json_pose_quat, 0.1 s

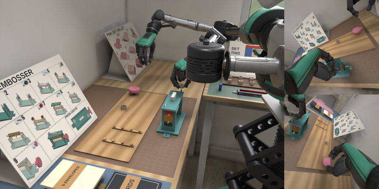R 552 -341 913, 0 1 -100, 50 87 1, 28, tips 15 25 124, 23 69 126, 6 68 126, -10 40 66, -21 39 60. L 393 -133 887, 2 -1 -100, -99 -14 -1, 17, tips 15 -31 124, 24 -63 125, 5 -63 125, -10 -43 56, -22 -42 51. Base. Camera 459 859 1295, 9 -90 -42, -99 -10 1
{"right": {"position": [0.552, -0.341, 0.913], "rotation": [0.001, -0.258, -0.966, -0.004], "gripper": 0.028, "thumb": [0.015, 0.025, 0.124], "index": [0.023, 0.069, 0.126], "middle": [0.006, 0.068, 0.126], "ring": [-0.010, 0.040, 0.066], "little": [-0.021, 0.039, 0.060]}, "left": {"position": [0.393, -0.133, 0.887], "rotation": [0.002, -0.755, 0.656, -0.009], "gripper": 0.017, "thumb": [0.015, -0.031, 0.124], "index": [0.024, -0.063, 0.125], "middle": [0.005, -0.063, 0.125], "ring": [-0.010, -0.043, 0.056], "little": [-0.022, -0.042, 0.051]}, "base": [0.000, 0.000, 0.000]}

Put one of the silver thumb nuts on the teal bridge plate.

{"right": {"position": [0.552, -0.340, 0.913], "thumb": [0.014, 0.024, 0.124]}, "left": {"position": [0.391, -0.133, 0.885], "rotation": [0.002, -0.755, 0.656, -0.015], "gripper": 0.003, "thumb": [0.016, -0.052, 0.116], "index": [0.022, -0.051, 0.122], "middle": [0.005, -0.055, 0.121], "little": [-0.021, -0.041, 0.051]}}
